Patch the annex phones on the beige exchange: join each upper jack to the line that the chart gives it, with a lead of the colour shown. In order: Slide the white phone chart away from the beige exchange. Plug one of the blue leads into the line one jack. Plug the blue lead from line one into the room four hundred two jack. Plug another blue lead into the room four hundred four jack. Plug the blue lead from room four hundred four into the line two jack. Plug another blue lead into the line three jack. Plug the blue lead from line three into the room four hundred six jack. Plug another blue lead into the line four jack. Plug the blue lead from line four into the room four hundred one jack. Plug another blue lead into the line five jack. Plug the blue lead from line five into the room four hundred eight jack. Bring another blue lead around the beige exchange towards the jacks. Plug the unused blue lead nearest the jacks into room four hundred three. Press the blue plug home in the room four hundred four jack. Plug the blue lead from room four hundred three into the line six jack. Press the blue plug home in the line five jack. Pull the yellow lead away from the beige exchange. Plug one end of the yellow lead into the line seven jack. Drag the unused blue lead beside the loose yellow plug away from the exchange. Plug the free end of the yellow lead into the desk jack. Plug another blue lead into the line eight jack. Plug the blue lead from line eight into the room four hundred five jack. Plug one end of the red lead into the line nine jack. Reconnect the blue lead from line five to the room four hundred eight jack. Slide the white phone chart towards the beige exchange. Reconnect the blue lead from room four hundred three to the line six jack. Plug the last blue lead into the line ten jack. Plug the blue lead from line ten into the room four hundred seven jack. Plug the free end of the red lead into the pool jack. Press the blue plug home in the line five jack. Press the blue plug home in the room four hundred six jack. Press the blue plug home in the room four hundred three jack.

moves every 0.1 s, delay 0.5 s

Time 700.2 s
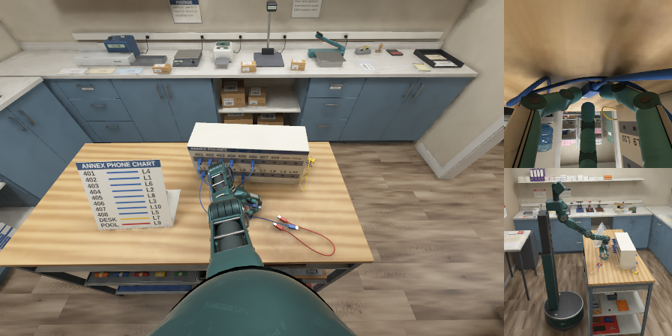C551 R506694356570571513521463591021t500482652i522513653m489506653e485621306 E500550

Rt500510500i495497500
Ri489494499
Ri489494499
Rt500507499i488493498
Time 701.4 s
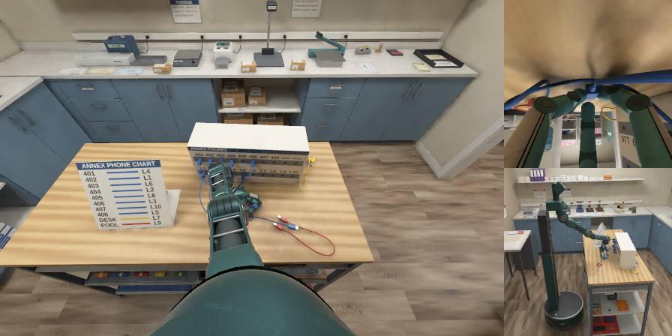C551 R505694356570571513521463591012t500490654i517510655m489506653e485620307 E500550

R502500500
R505498499500499500500
R510497498500498500500
R512497497499497500500t500496501m501500499
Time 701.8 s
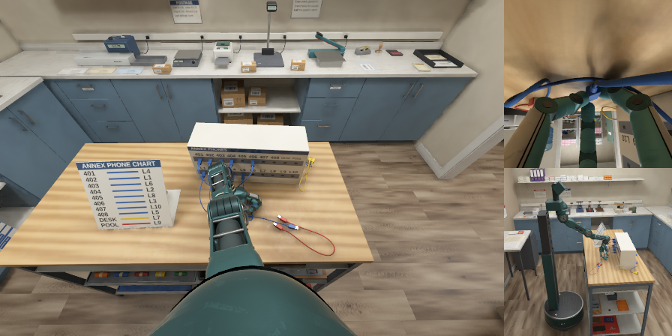C551 R505694356570571513521463590011t500494652i519511656m489506653e485620307 E500550

R509498497t500493502
R505500498t500491503m502499498
Rt500497501m501500500
Rt500506498
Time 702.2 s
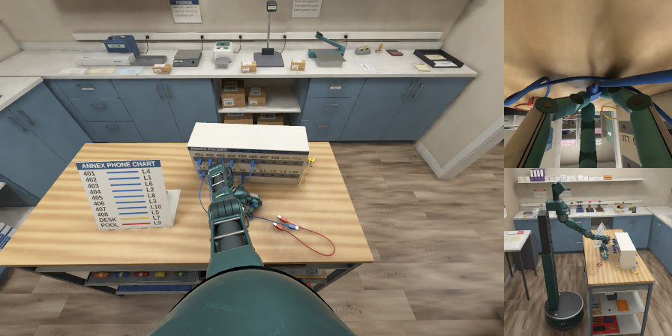C551 R506694356569571513520463591011t500495651i520512656m489506653e486622305 E500550

Rt500516494m499500501
hold
Rt500509497
Rt500511495
